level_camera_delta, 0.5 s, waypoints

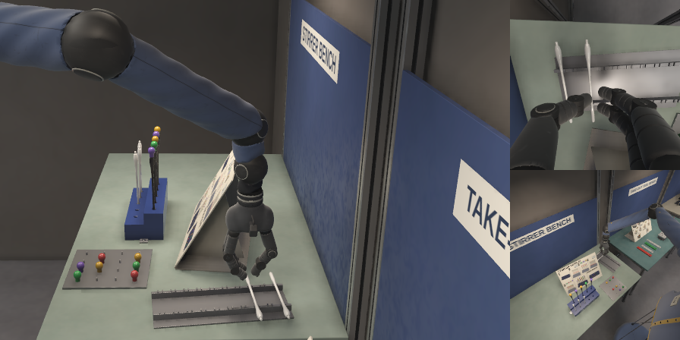R 11 765 1410, 1 100 5, -100 2 -6, 9, tips 0 -17 177, 15 15 178, -15 15 178. Base. Camera 866, 1 34 94, 100 -3 0

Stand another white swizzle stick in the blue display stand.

R515557492493486501499t500500500i500500500 B500500500
